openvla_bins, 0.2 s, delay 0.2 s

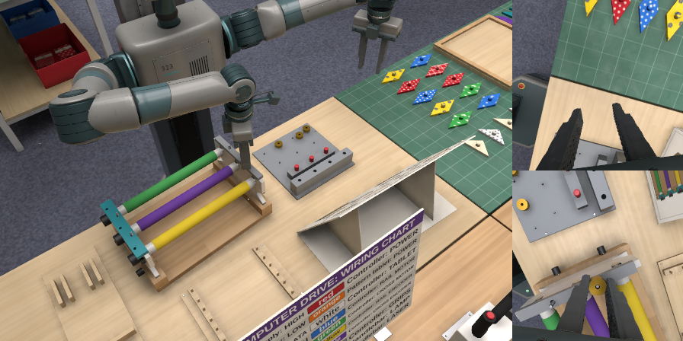R -28 -28 1178, 6 65 76, 10 75 -65, 24. L 351 -322 1354, 5 64 76, 86 36 -37, 45. Base. Camera 1902, -6 -65 -76

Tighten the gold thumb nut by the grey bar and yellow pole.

128 128 128 132 173 181 37 128 128 128 128 128 128 90 128 128 128
